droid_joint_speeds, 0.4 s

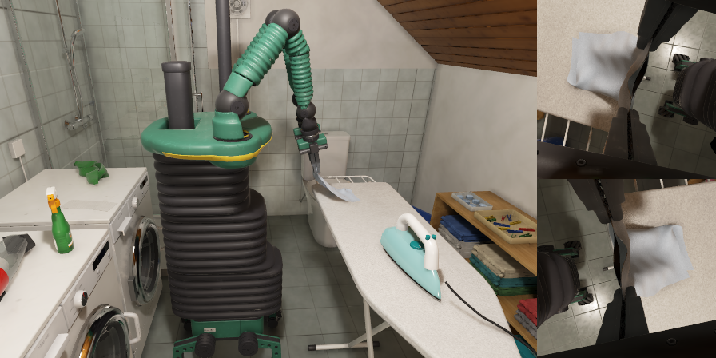R joints -22 32 6 134 -134 3 68, 393 -22 1021, 23 14 -96, 97 2 24, 2. L joints -9 28 8 138 0 0 -75, 393 82 1035, 22 -13 -97, -97 -2 -22, 2. Torso joints 820. Base. Camera 117 -1337 1524, 5 92 -38, 100 -6 0

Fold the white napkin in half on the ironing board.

[-0.66, -0.31, -0.85, -0.21, -0.66, -0.99, 0.72, 1.00, 0.23, -0.29, 0.22, -0.20, 0.09, 0.77, -0.06, 1.00, 0.000, 0.000, 0.000, 0.000]
